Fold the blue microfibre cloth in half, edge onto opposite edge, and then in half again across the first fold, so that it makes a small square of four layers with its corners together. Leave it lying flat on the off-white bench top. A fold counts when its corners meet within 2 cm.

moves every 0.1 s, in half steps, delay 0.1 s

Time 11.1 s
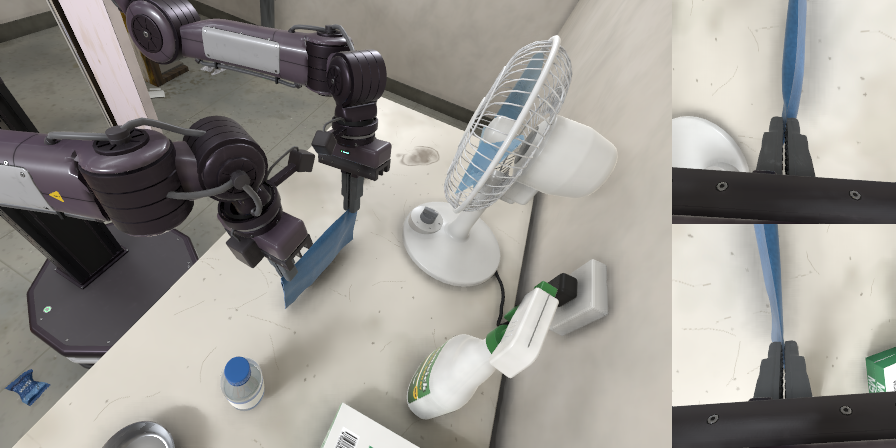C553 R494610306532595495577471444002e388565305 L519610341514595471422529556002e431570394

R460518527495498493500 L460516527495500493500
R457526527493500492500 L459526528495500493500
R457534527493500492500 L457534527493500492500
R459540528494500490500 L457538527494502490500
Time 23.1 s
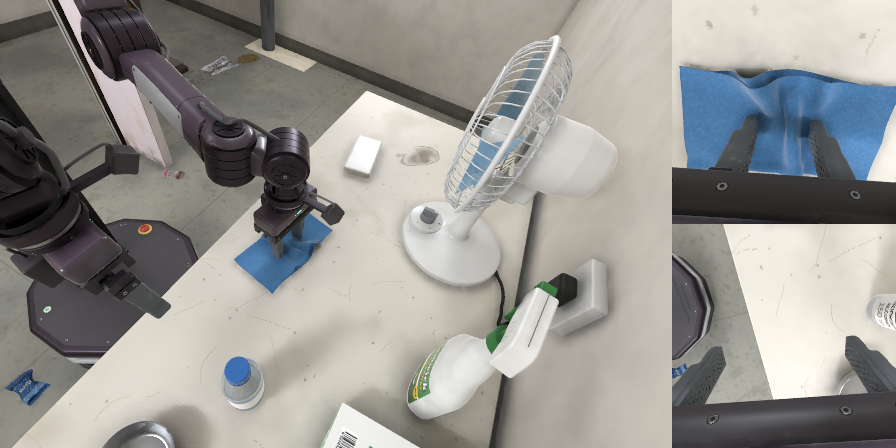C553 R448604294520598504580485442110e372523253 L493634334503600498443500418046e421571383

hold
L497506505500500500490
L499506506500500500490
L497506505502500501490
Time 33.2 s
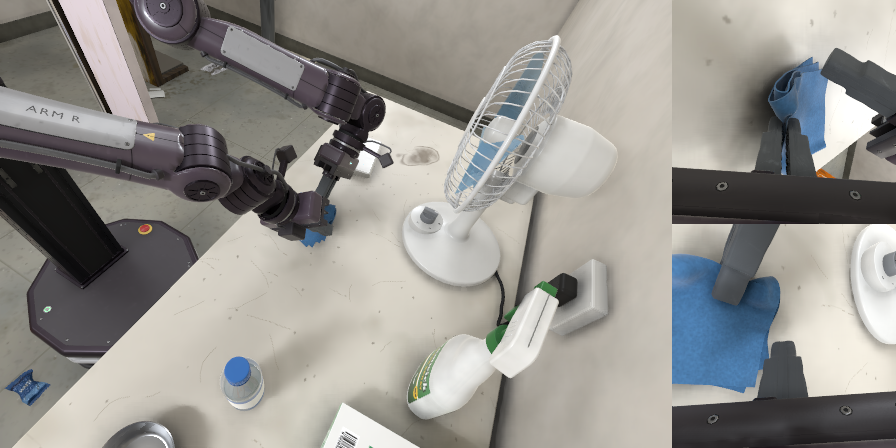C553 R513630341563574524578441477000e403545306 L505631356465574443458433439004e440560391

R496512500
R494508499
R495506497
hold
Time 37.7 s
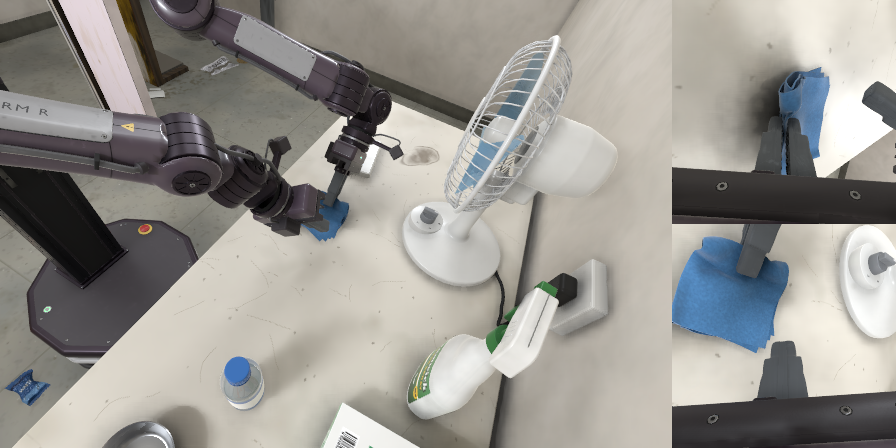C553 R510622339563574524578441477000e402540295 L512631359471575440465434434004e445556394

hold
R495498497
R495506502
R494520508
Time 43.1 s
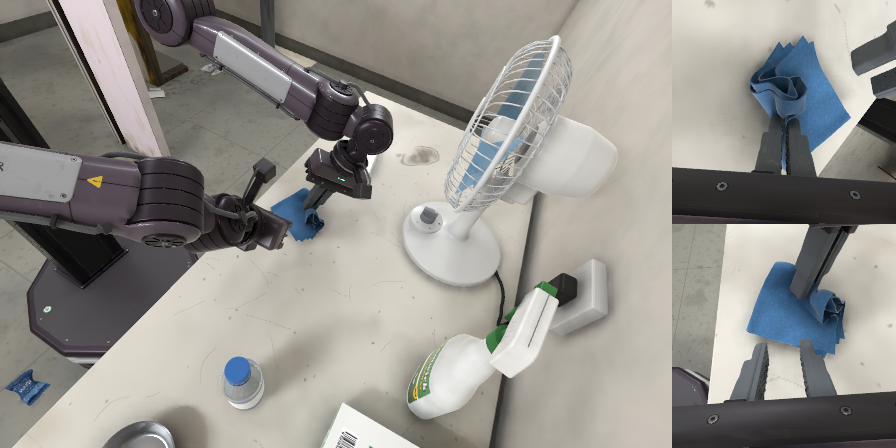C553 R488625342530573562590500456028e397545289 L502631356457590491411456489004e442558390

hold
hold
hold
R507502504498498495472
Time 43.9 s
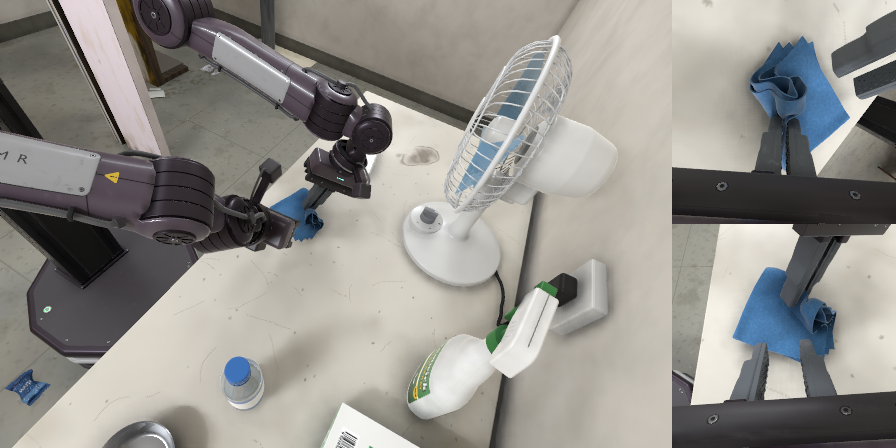C553 R494627344534572561591492459008e400545296 L501631356457590491411456489004e441559390

R521506506497498487500
R510510503
R499512502
R494512499e504502527
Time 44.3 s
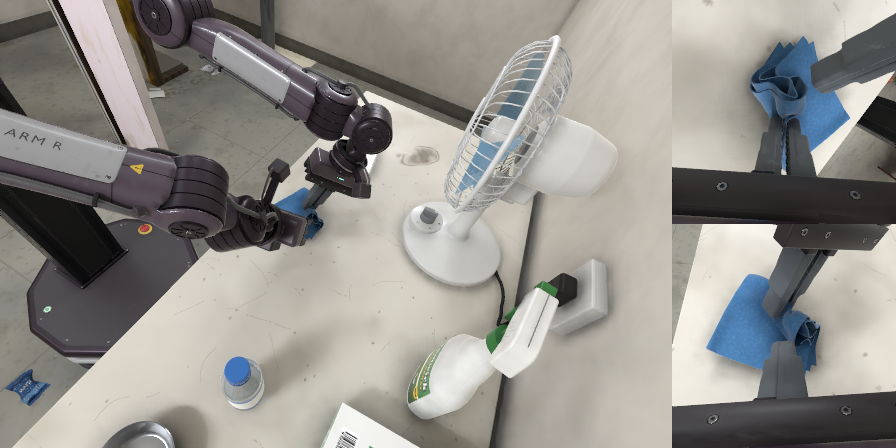C553 R498630345537570561591486460000e402545304 L501631356457590491411456489004e441559390

R494510499e502502519
R492506498e502504519
R491504500e501504516
R487504503500504500500
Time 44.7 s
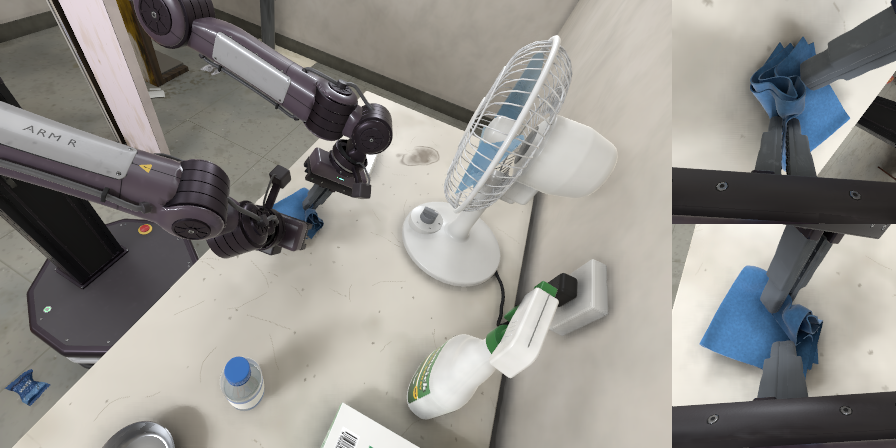C553 R498632345537570561591486460000e402545307 L501631356457590491411456489004e441558390

R482502504500506500500
R476504508500508500500
R473502509499512502500
R472502511499514502500
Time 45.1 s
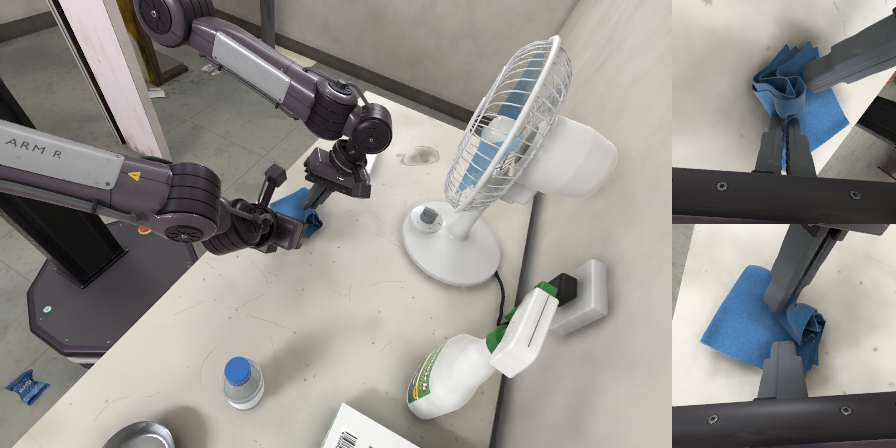C553 R496632346541570559588486455000e398548296 L501631356457590491411456489004e441558390

R473502513500514500500e474528471
R476502517500514500500
R480502517499512502500
R484500514499510502500
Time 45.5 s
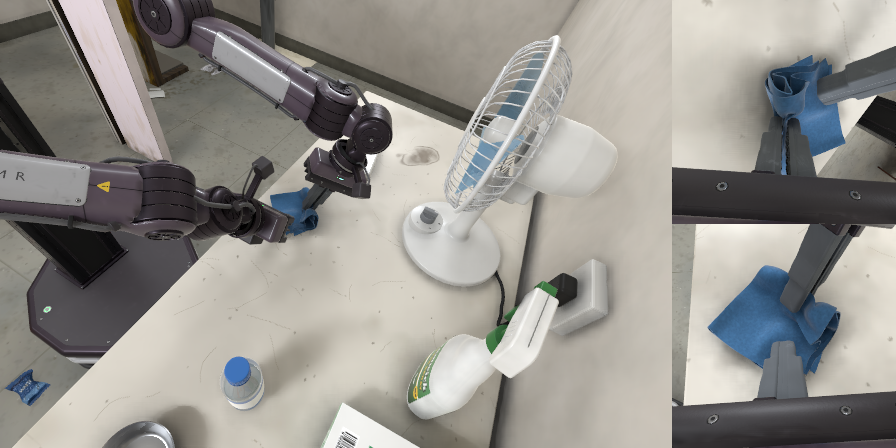C553 R491632350547570553582486445000e392553289 L501631356457590491411456489004e441558390

R487500512500508500500
R491492509
R494482499499500502514
R493468483504492506500
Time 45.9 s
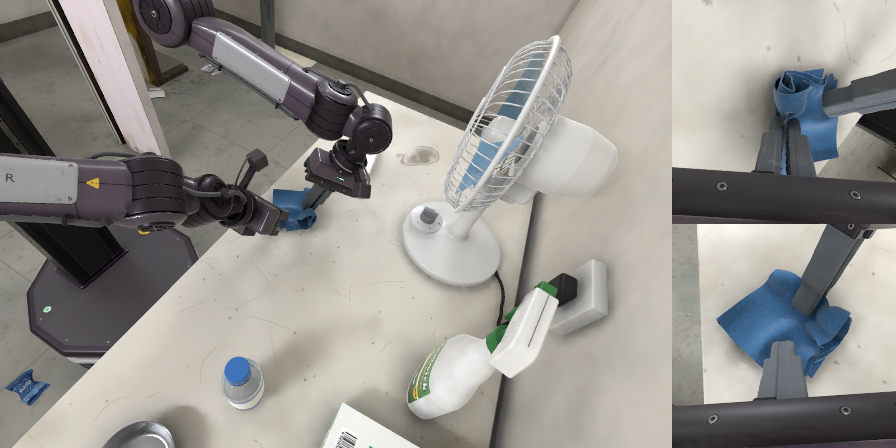C553 R490630351549571551581486442000e391553287 L501631356457590491411456489004e441558390

R491462469507486513528
R490478463507482517500
R489498465507482517500
R490502479
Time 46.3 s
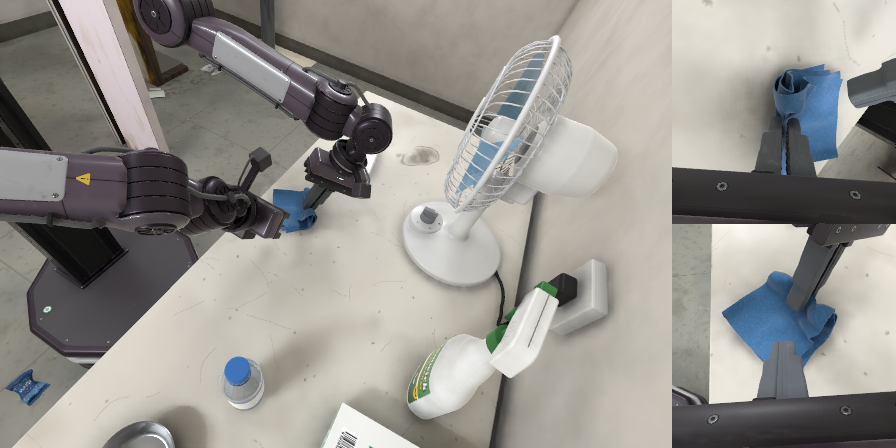C553 R488626344534572560588499452019e396547288 L501631356457590491411456489004e441558390

R495496493501498503500
hold
hold
hold
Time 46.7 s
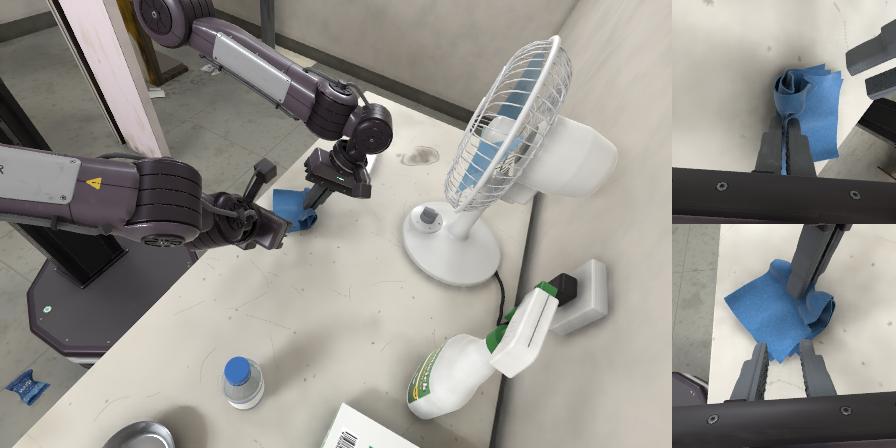C553 R488626343532573561588500453028e396546288 L501631356457590491411456489004e441558390

hold
hold
R500514509500490500500
R503526517500484500500
R502522514500488500500
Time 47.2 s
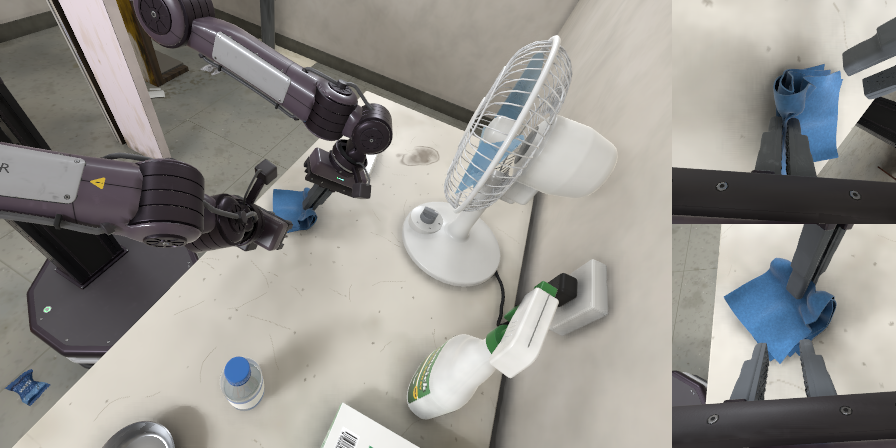C553 R489630344528572563591500459028e400545297 L501631356457590491411456489004e441558390

R498516504
R494512499
R490508497
R490504497
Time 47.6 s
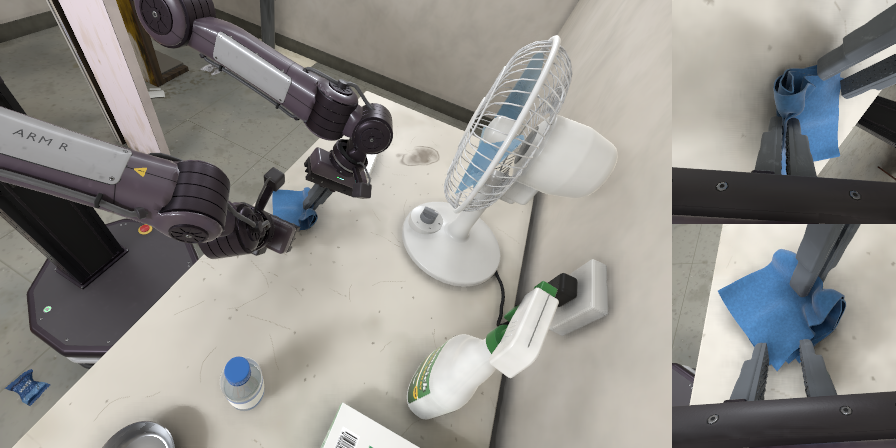C553 R490632345527572564592500461028e402545305 L501631356457590491411456489004e441558390

R491504500498500499493e498504499
R491506500497500501500
R491506500497502501490
R489504499495502502500
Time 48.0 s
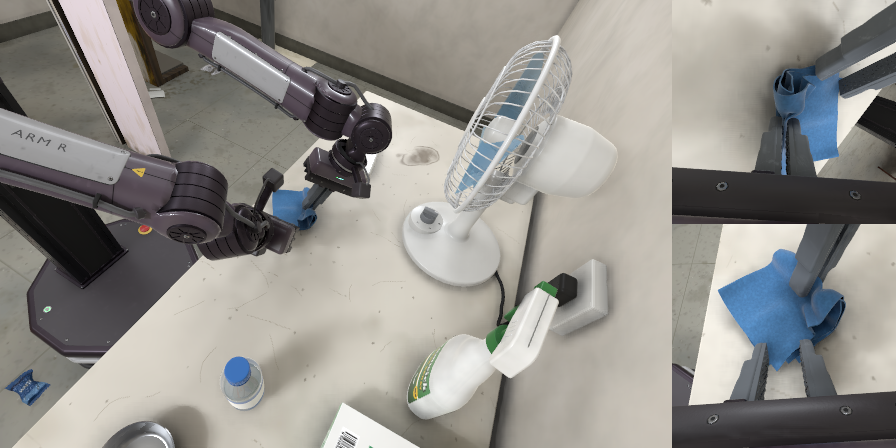C553 R490632345527572564592500461020e402545304 L501631356457590491411456489004e441558390

R490504497495500502493
R492506498
R492504498496500503497
R492504498
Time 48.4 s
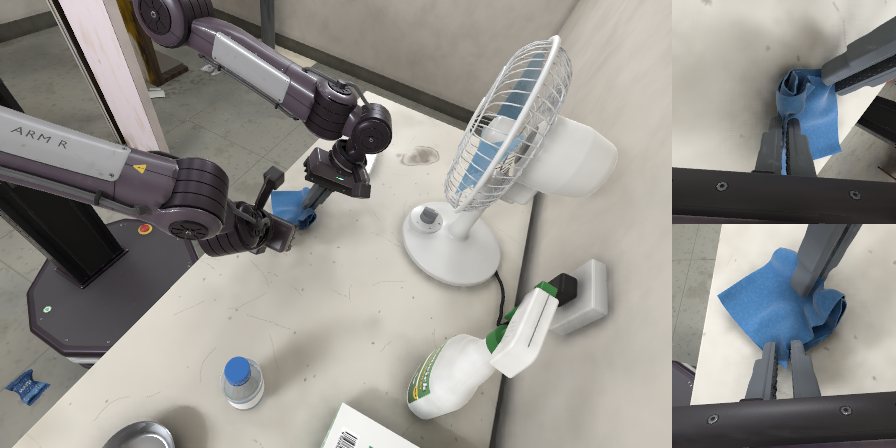C553 R490632345526574562592500461007e403544305 L501631356457590491411456489004e441558390

R492506498497502501500
hold
hold
hold
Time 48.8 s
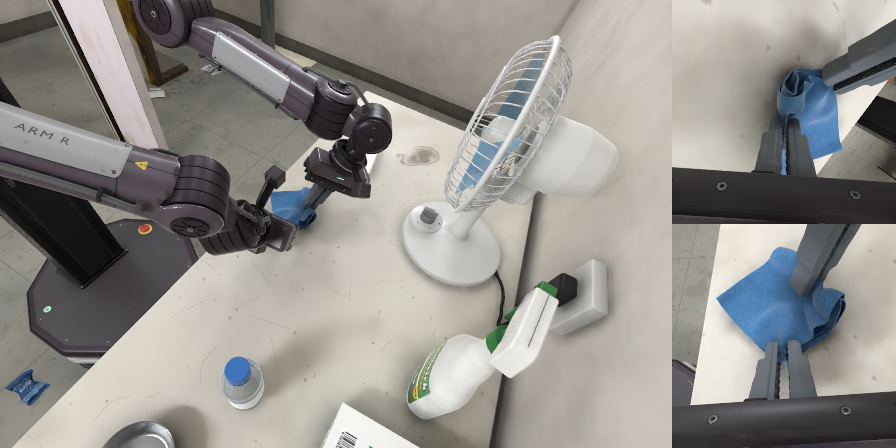C553 R490632345526574562592500461007e403545304 L501631356457590491411456489004e441558390

L497498501500500500518
hold
hold
hold
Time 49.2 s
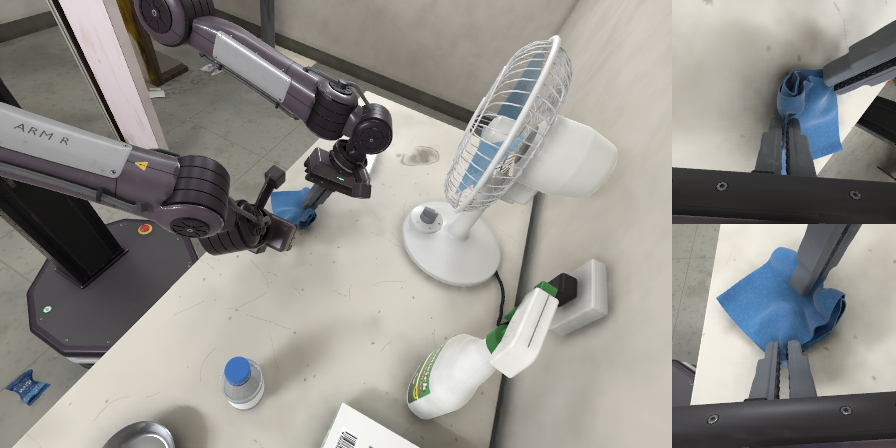C553 R490632345526574562592500461007e403545304 L501631356457590491411456489010e442558390

hold
hold
L497498501502500492500
L499500502505500478500
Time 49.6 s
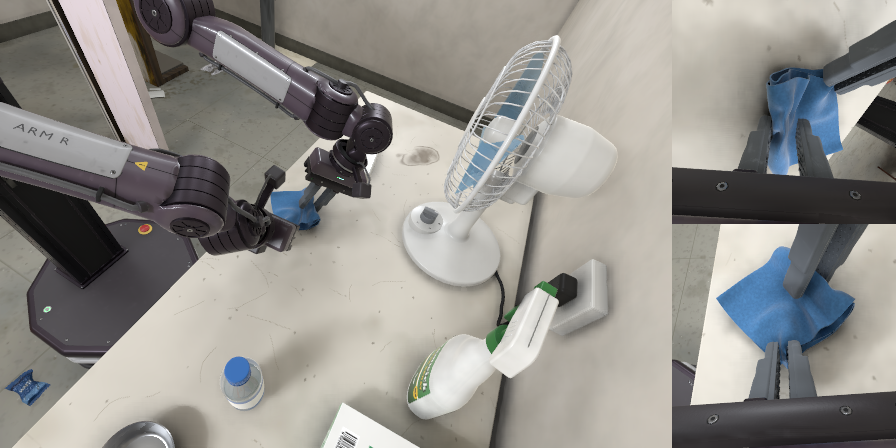C553 R490632345526574562592500461007e403545304 L502631357462592492409461488022e440560390

R492504498 L499502502507500470500
L502504501506500467500
L506504501506500467500
L511504501506502467500
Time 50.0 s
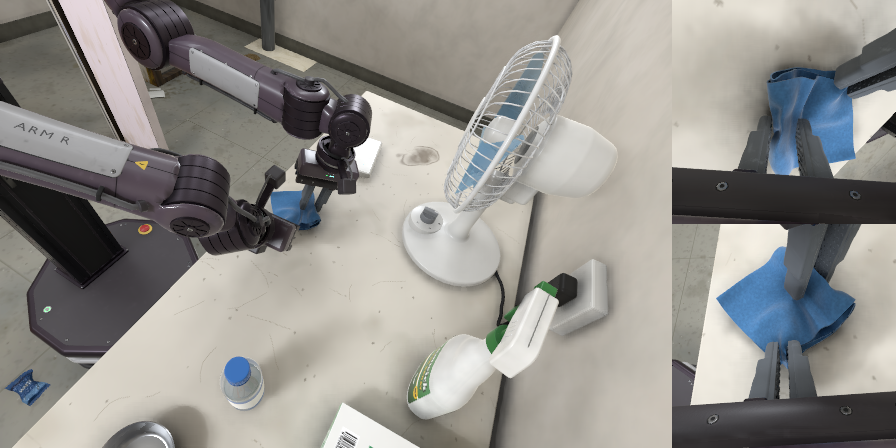C553 R490632345526574561592500461007e403544305 L503632357483598496402482487022e429572394

L515504501504502471500
L515502501502500479500
L517500502500500487500e504496497
L517502502
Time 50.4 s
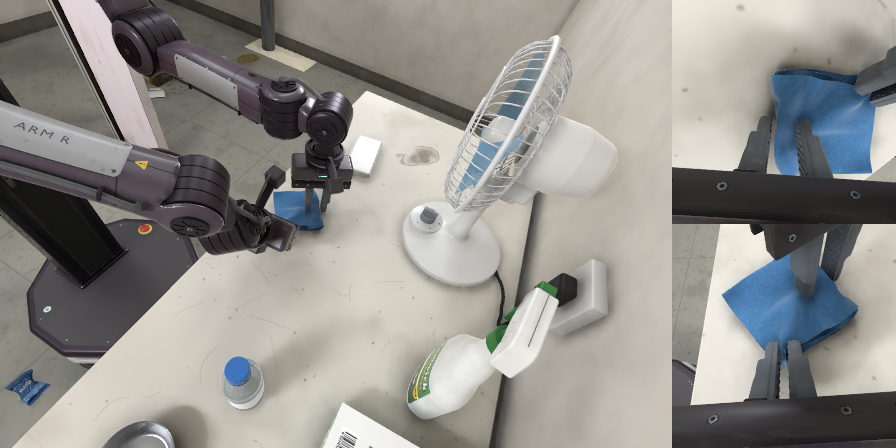C553 R490632345526575561592500461007e403544305 L506632357500600498401500488022e425575397

L513502502
L504504500
L502494501
L500478500
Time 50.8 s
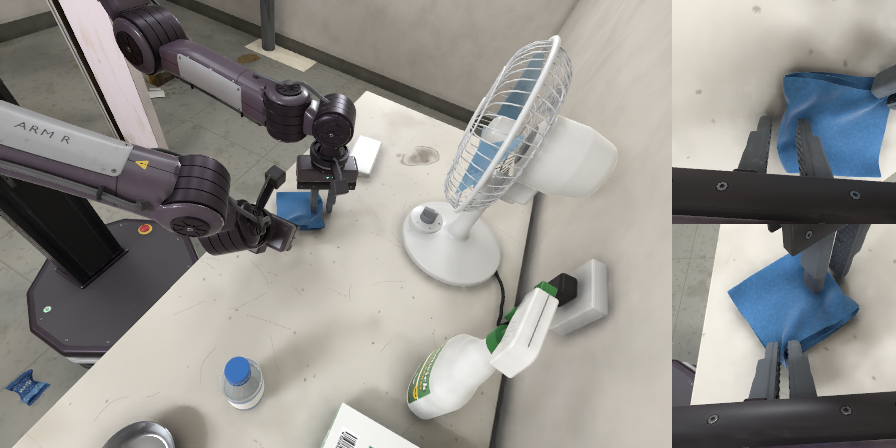C553 R490632345526574561592500461007e403544305 L509633357500600497401500488022e426574396

L497464501501500503500
L496452500500500509500
L496458500500500509500
hold
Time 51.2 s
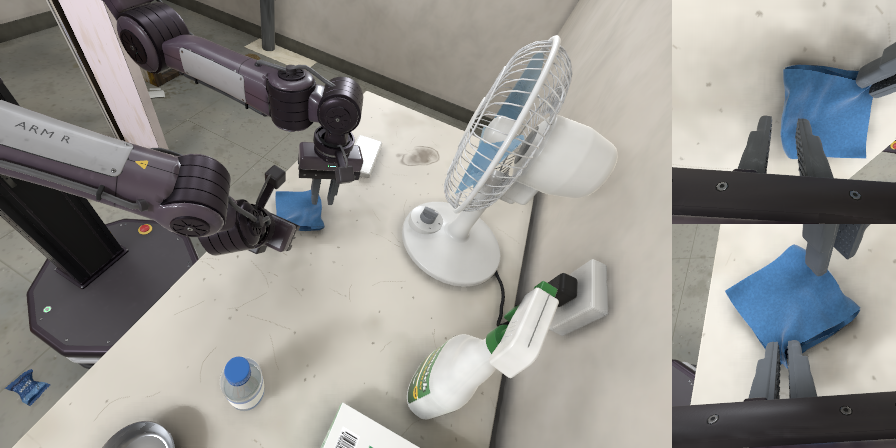C553 R490632345526574561592500461007e403544305 L508624357496600498401496488022e429573396

L498496499
L498498499
hold
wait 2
L501502498
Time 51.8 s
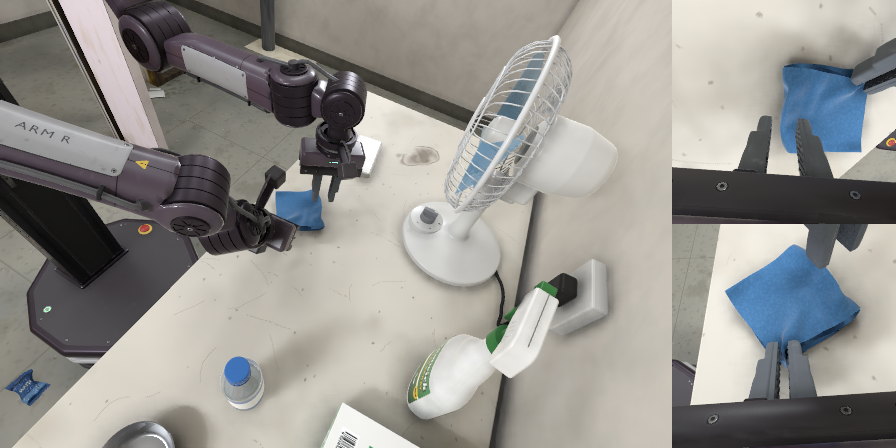C553 R490632345526574561592500461007e403544305 L508624357495600498401495488022e429572396

hold
hold
hold
L506506483501500498518
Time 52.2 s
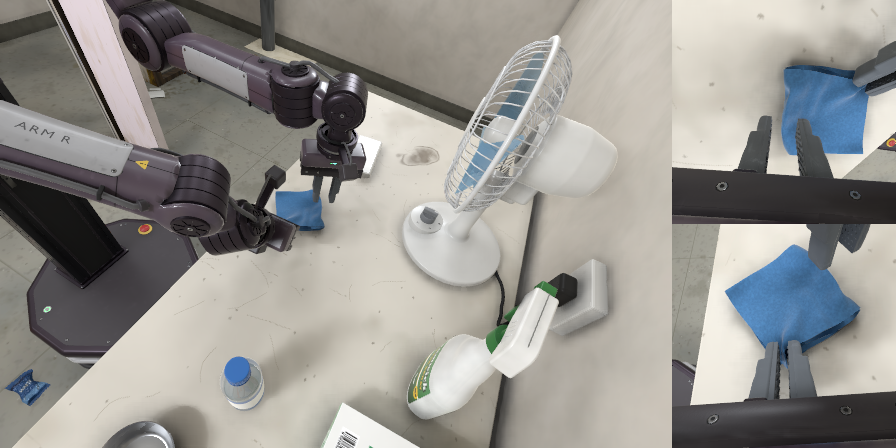C553 R490632345526574561592500461007e403544305 L509624357495600498401495488022e429572396

L515514467503500495500
L516520459504500493500
L515524463503500495500
L512522477502500496500
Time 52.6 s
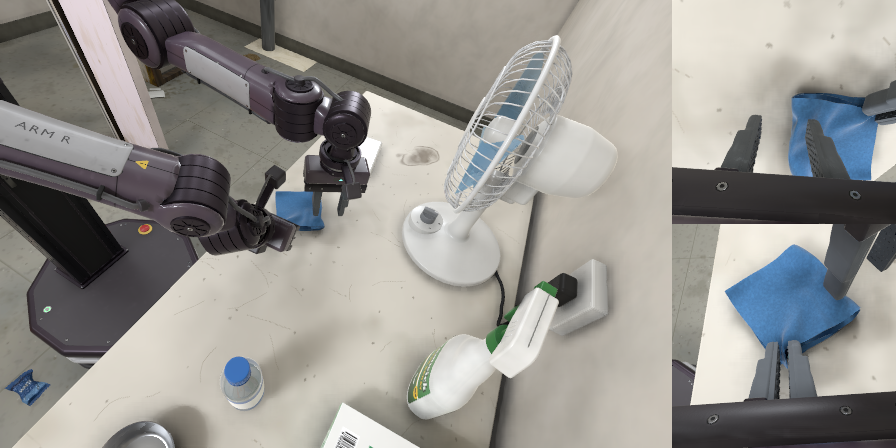C553 R490632345526574561592500461007e403544305 L512629349499600500401499488040e433567390

L508520493
L506518501
L505512503
L504506502
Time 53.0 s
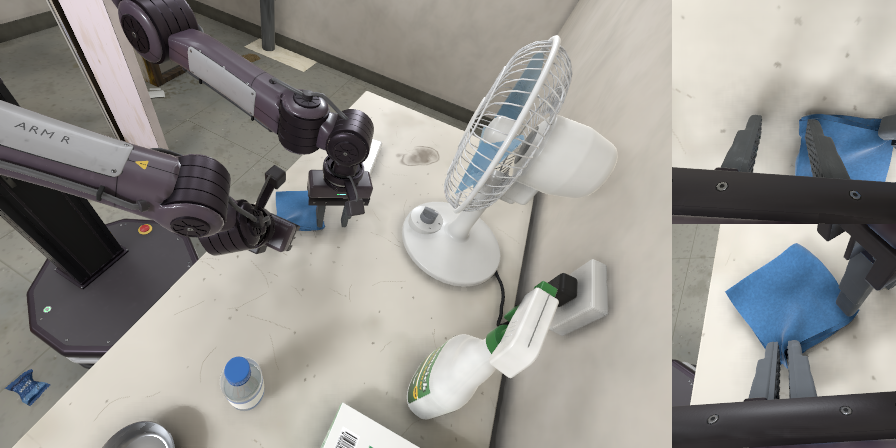C553 R490632345526575561592500461007e403544305 L515633348499600500401500488040e435564388

L499506502
L499504502
L499500502
L497490501
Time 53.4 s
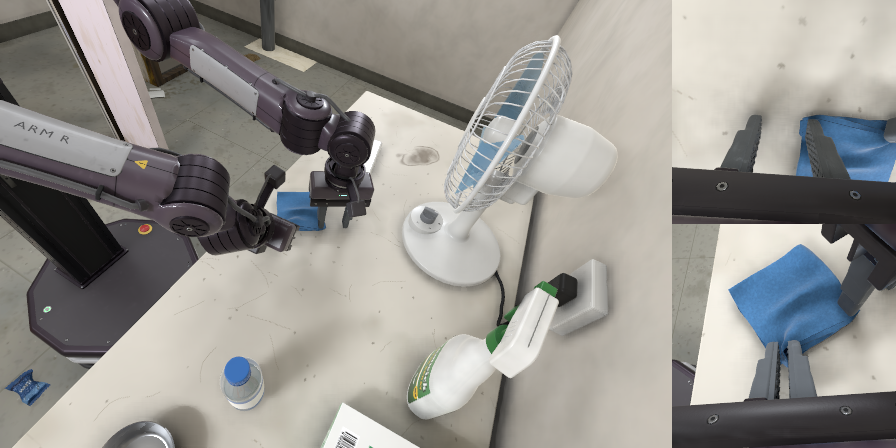C553 R490632345526574561592500461007e403544305 L515633348499600500401499488040e436563388

L495478504
L489468521
L479466541
L469474556
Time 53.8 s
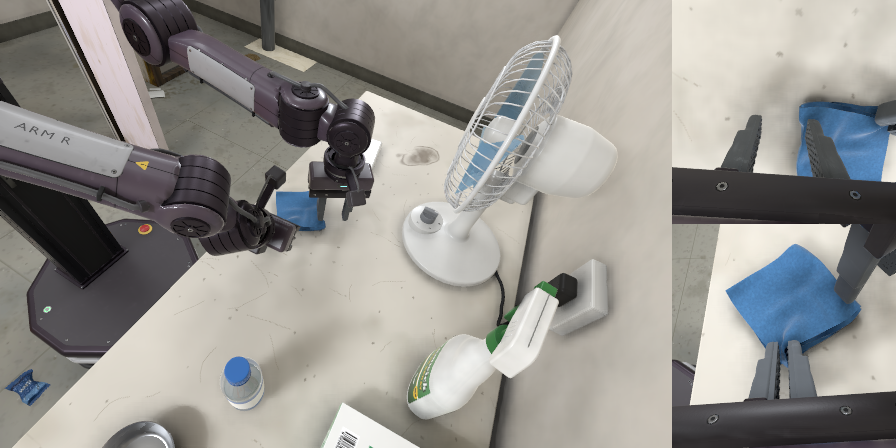C553 R490632345526574562592500461007e403544305 L513627353500600500401500488040e432569393

L463486560500500500500
L465502556
L472512546
L488520528
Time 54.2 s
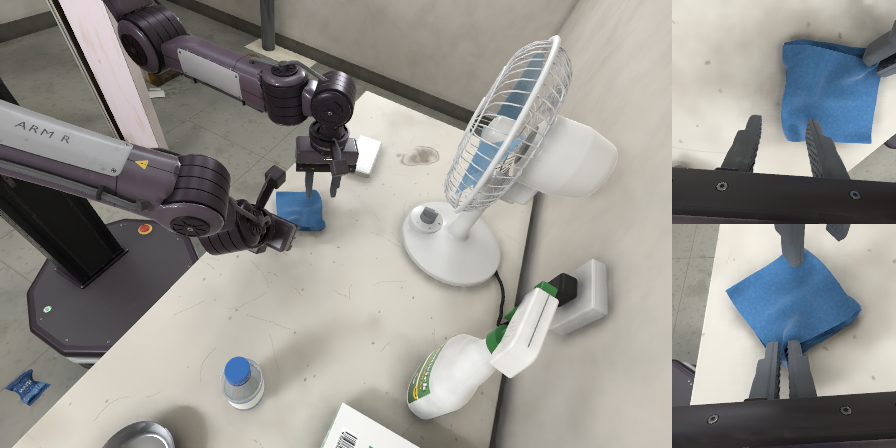C553 R490632345526575561592500461007e403544305 L506628366500600500401500488040e424577402

L503524508
L509522500
L509516500
L504512500
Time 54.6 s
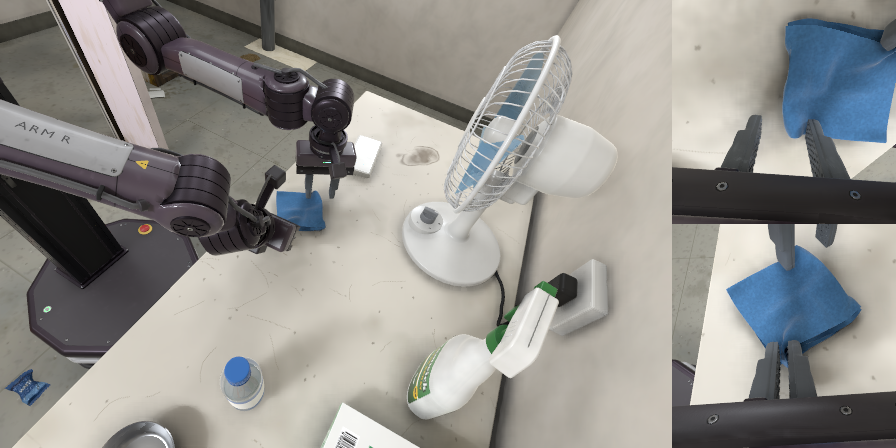C553 R490632345526574561592500461007e403544305 L508633366500600500401500488040e425577401

L502508501
L502504501
L500498500
L498486499
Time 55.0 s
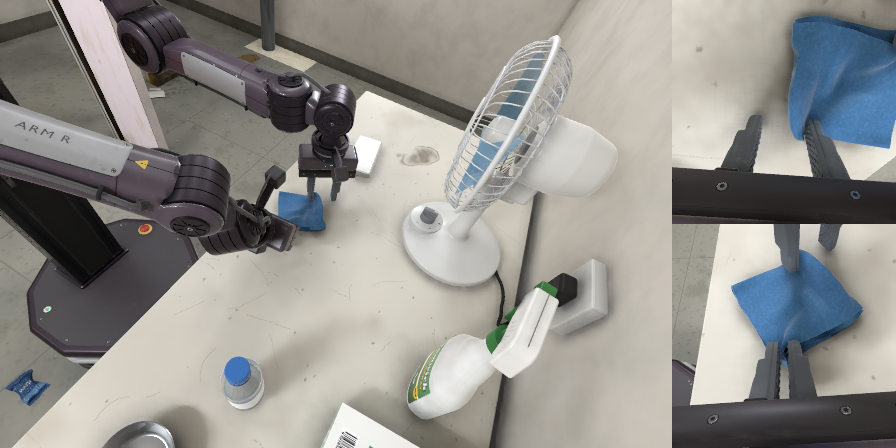C553 R490632345526575561592500461007e403544305 L509633366500600500401500488040e425576400

L497472501
L502454501
L504448500
L504464500
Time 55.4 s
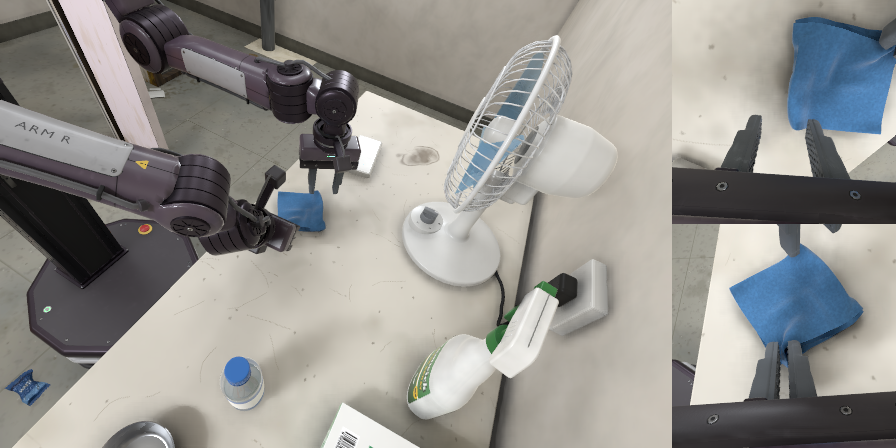C553 R490632345526575561592500461007e403544305 L509625366500600500401500488040e426576402

hold
hold
hold
R494498499 L497486501500500500512
R494490499498500499513 L498474504500500500534
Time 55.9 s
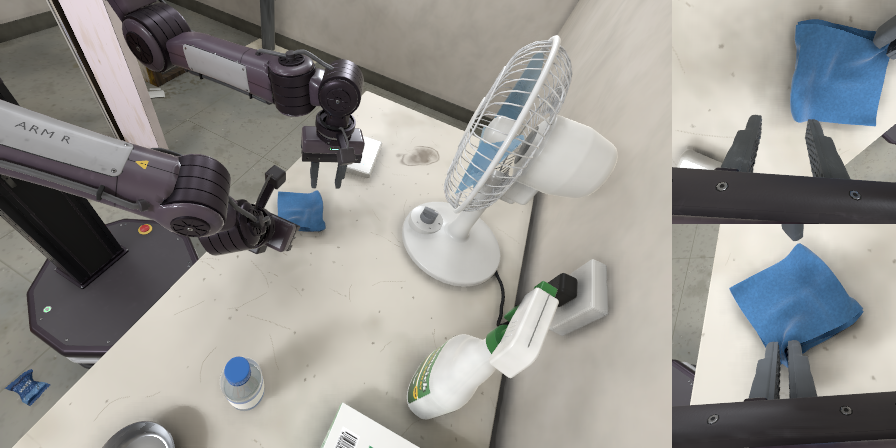C553 R490632345526575561592500461007e403544305 L510623367500600500401500488040e427576402

R493480501 L502466514
R494468499499500502540 L503458524500500500540
R491454495494500504540 L505458534500500500538
R485444490487500504540 L509464545500500500534
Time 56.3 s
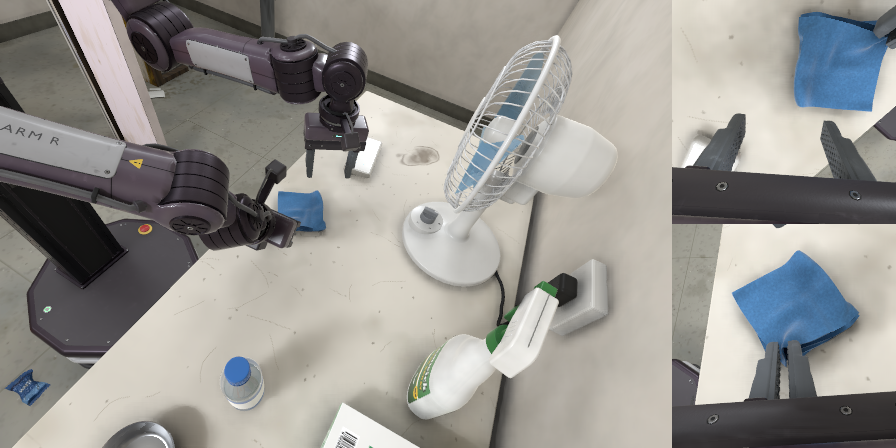C553 R490628345525576560592501461020e402542298 L511615370500600500401500488083e428575405

R478442482486500506540 L509470547
R472444472485500508540 L509474547
R468452466485500508540 L509480545
R468462466486500506540e494470468 L507484539
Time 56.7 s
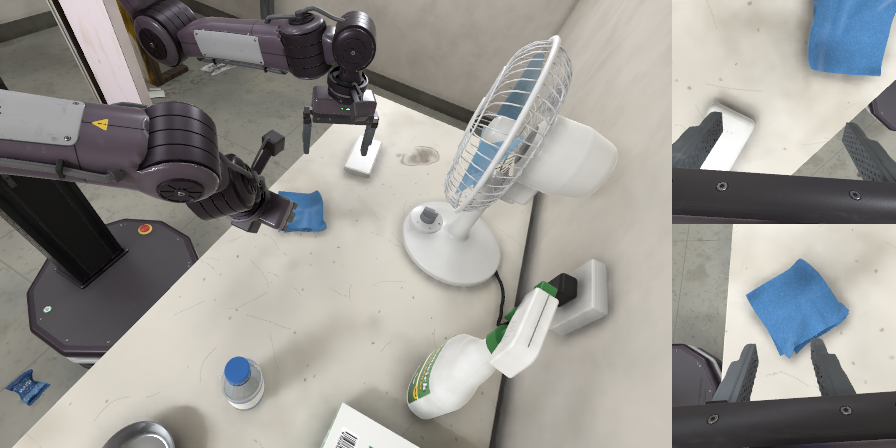C553 R485614339521584549592500460069e400536286 L514609382500600500401500488110e430575409

R472474472489500503540e496472473 L506486532
R477482479494498504527e498480486 L504490522
R484492487496498503500e501494498 L499494511
hold
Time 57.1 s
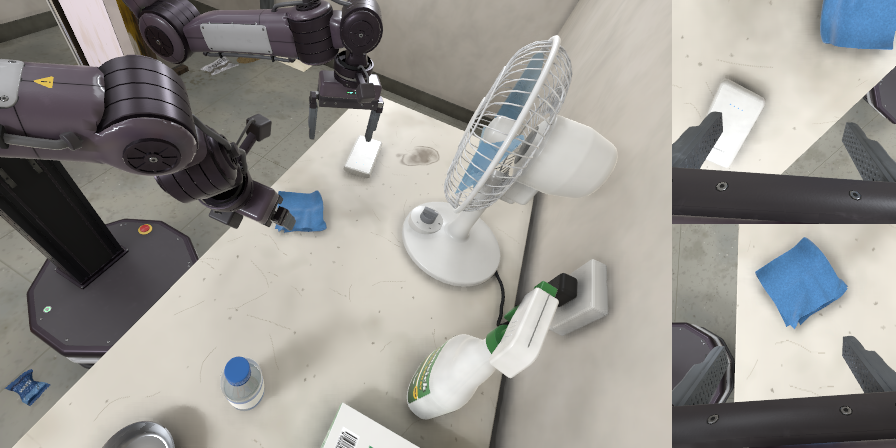C553 R481610334519588544592500460110e398531281 L515607387500600500401500488110e431575411

R496498500
hold
R497498501500502500485 L496500498501500498492
R503504504499512497500 L498502486
R510508507500522496460 L498506470500500500475
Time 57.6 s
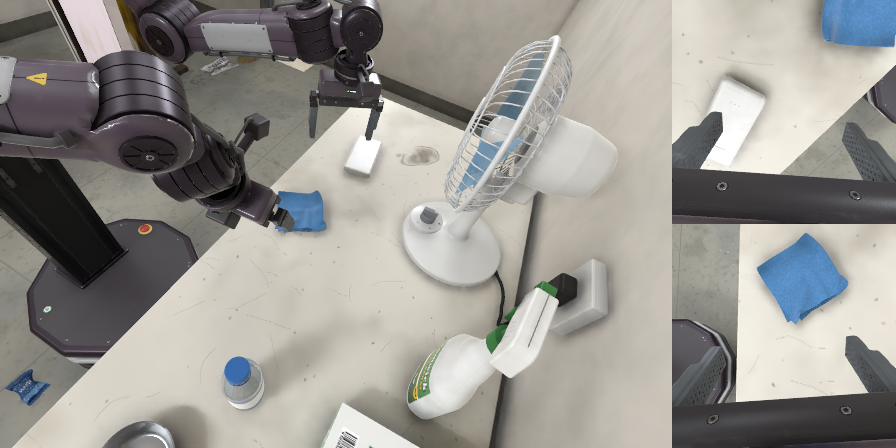C553 R481611335521588543590499457110e397532280 L515608386500600500401500488110e430575410

R517514511500534496460 L498512452
R522520514499544493460 L497516440500500500460
R523526512498550490460 L497522436500500500468
R523526512498554490460 L497524431498500499464
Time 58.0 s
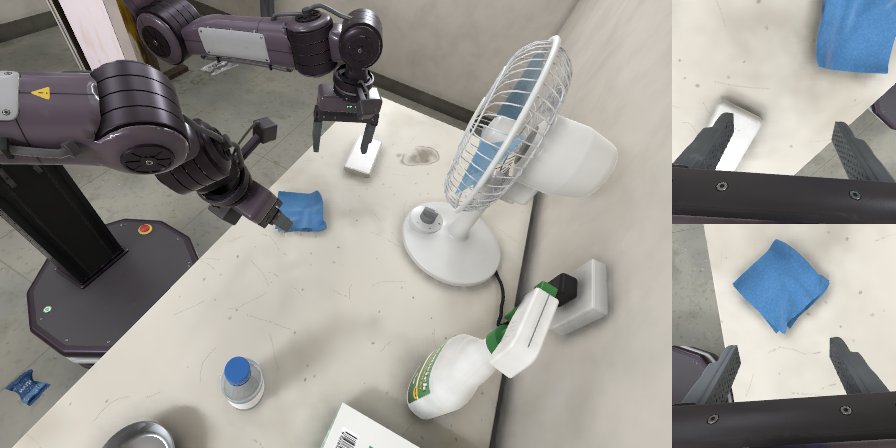C553 R486615337535587535576496435070e395539280 L515611376500600500401500488075e432573405

R521526511498554490460 L497528431
R520528510498554490460 L498532434501500498491
R518530509499554488462 L498538438
R516532508498552490500e506528541 L496538442
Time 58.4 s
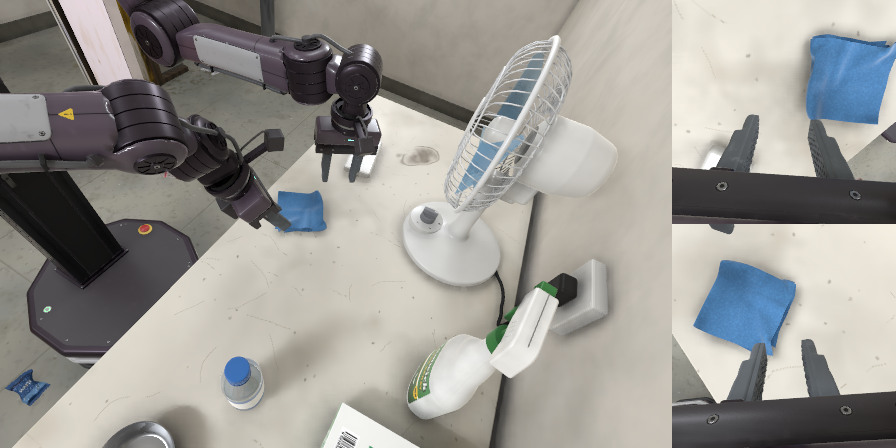C553 R492622340554583513537490408010e394548286 L515620359500600501401500488045e433570397

R511530505497544492500 L497536449498500499500e512472459
R509522505499532493500 L498534461
R505518503500518496500 L498528470
R501514503 L496520478
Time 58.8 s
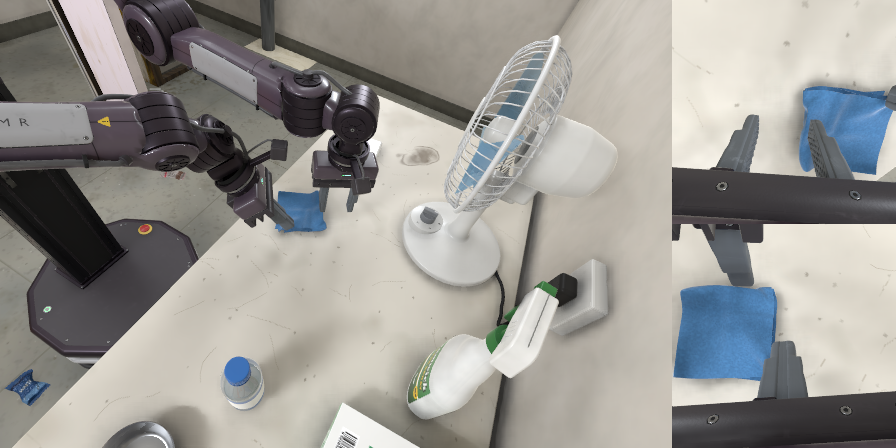C553 R494628341559581498512488401000e395552293 L515628350500600500401500488045e435565390

R498506504 L495510488
R498500499
hold
hold
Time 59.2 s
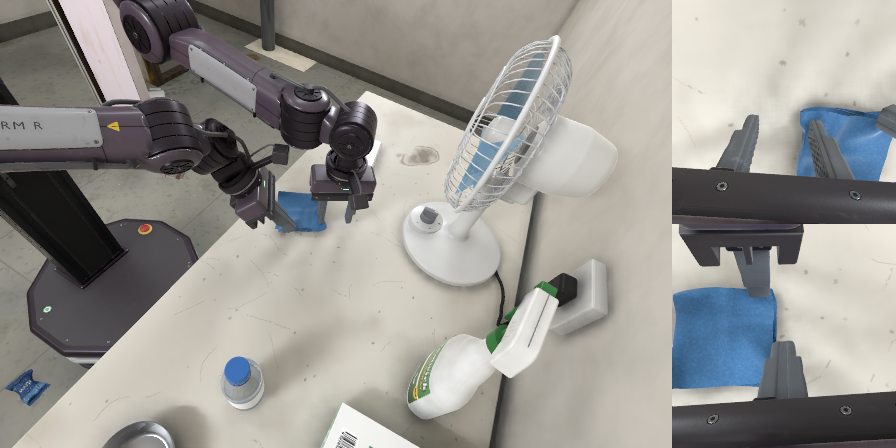C553 R494629341559581498512488401000e395552294 L515629349500600500401500488045e435565389

hold
hold
R498498499
L496496503
hold
R497498501
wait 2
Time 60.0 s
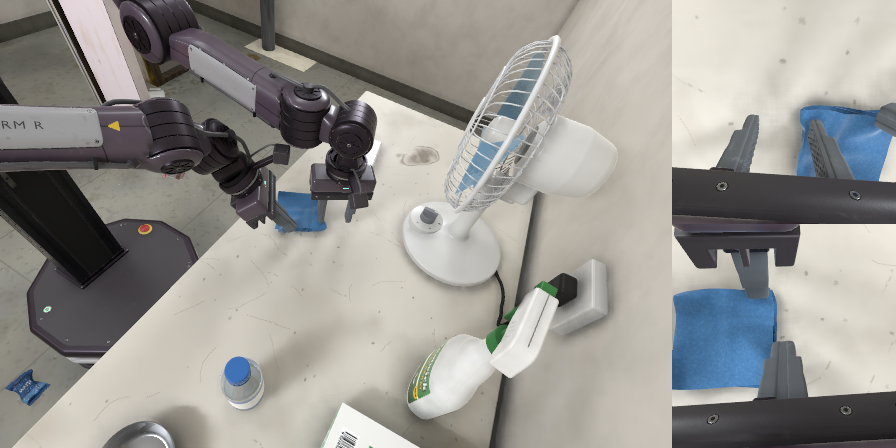C553 R495629341559581498512488401000e395552294 L515629349500600500401500488045e435565389

R499508497 L496502500
R499516497 L496508500
R498514499 L496512500
R497510501 L498512499
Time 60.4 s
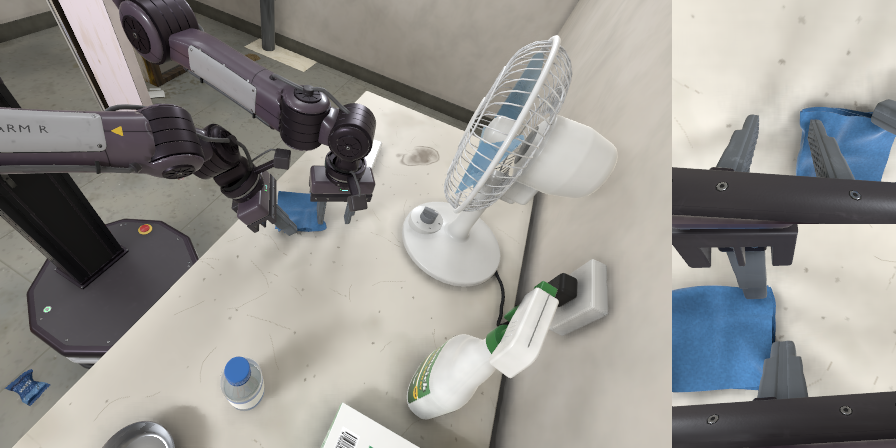C553 R495632341559581498512488401000e395553296 L515631349500600500401500488045e435565389

R496506500 L496508500
R496504500 L496506500
R496506498 L497504501
L497502501
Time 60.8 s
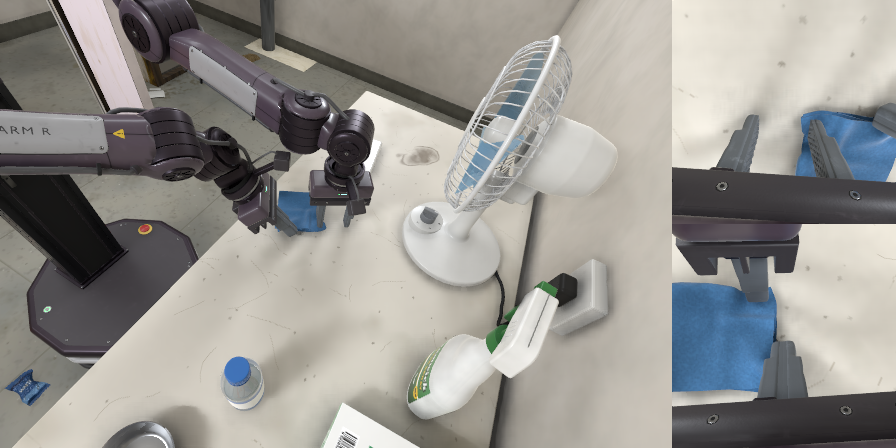C553 R495632341559580498512488401000e395553296 L515633349500600500401500488045e435564389

hold
hold
L499500502
L502500501
L504500502
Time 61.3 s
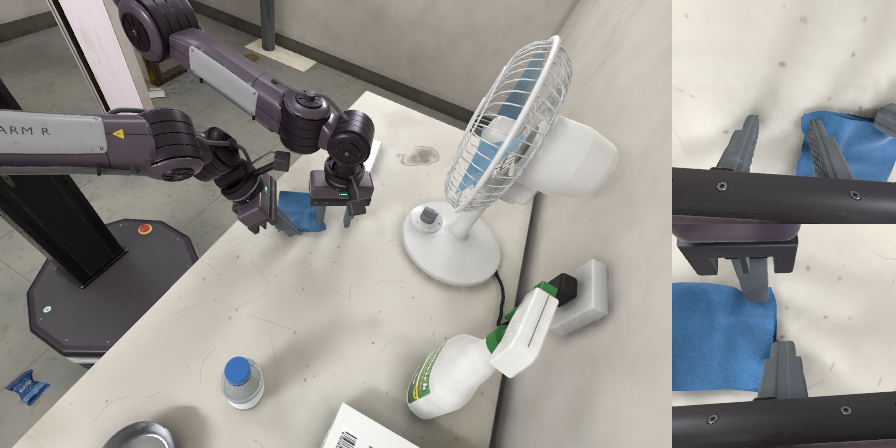C553 R495632341559580498512488401000e395553296 L515633349500600500401500488045e436563388

L505498503
L507498504
L509500505
L507500504
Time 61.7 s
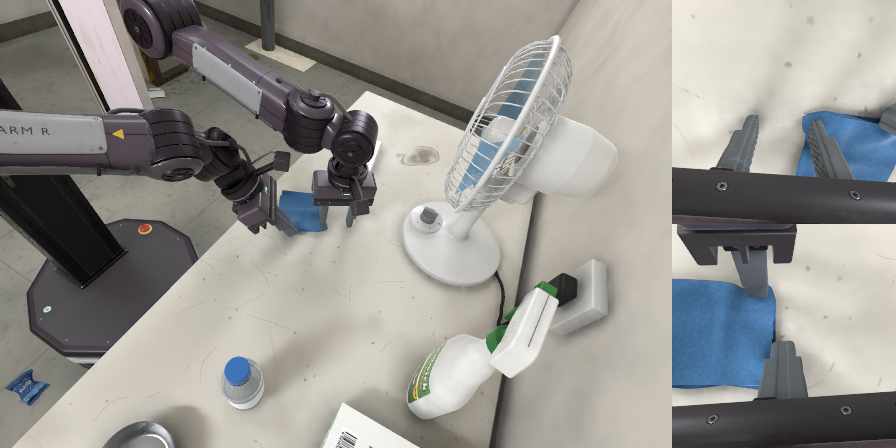C553 R495632341559580498512489401000e395553296 L517633349500600500401500488045e437561388

L504498502
L501498503
hold
hold
